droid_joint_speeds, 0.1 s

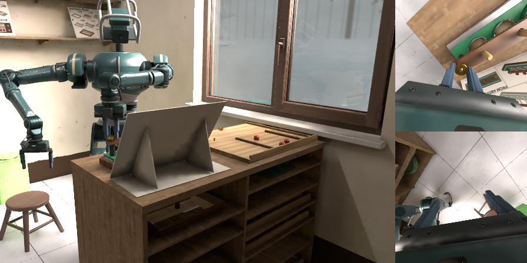R joints 47 82 -91 117 -118 55 -136, 281 -380 683, 0 0 -100, 0 -100 0, 110. L joints 90 -3 -89 41 -91 90 -148, 592 2 908, 1 -1 -100, 20 98 -1, 27. Torso joints 337. Base. Camera 1866 144 1244, -96 14 -25, 15 99 2

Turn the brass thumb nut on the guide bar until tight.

[0.00, 0.00, 0.00, 0.00, 0.00, 0.00, 0.00, 0.00, 0.00, 0.00, 0.00, 0.00, 0.00, 0.00, -0.01, 0.61, 0.000, 0.000, 0.000, 0.00]
